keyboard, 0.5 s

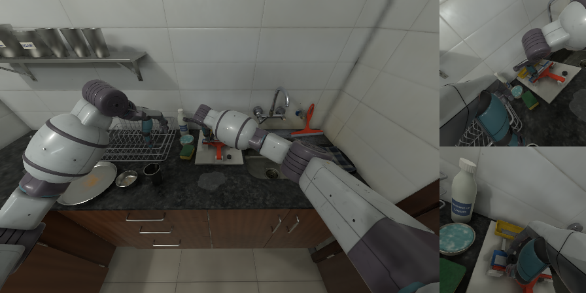R -64 569 708, -1 100 0, 29 1 96, 17, tips 20 38 153, 35 77 154, 9 75 154. L -273 400 507, 0 100 0, -26 0 -97, 86, tips 21 -5 153, 30 -111 155, 6 -112 154. Base. Head 0 42. Camera 645, 0 67 74, 100 0 0

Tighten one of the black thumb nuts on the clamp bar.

R> s1 q15 z4 thumb -2 -11 2 index 1 7 1 middle 0 6 1
